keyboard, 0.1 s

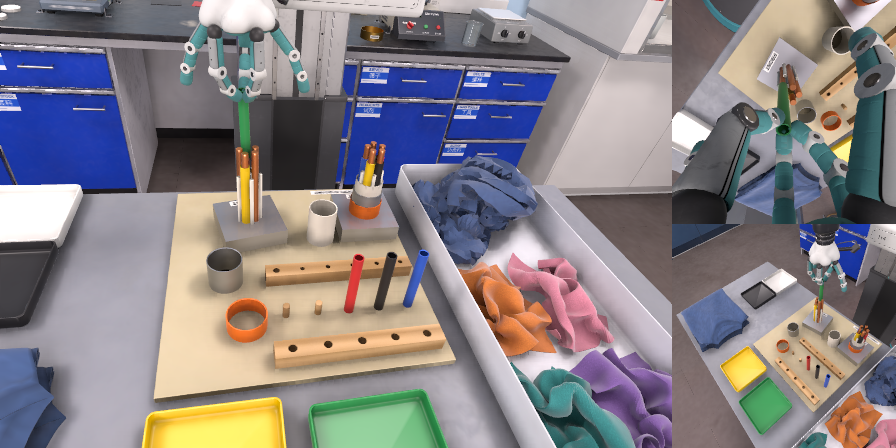R -110 267 625, 3 100 0, 4 0 -100, 10, tips 0 -12 146, 89 -29 145, 8 10 147, -8 12 146, -89 -29 145. Camera 548, 7 63 77, 99 -11 0

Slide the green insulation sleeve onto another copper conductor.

> f2 x10
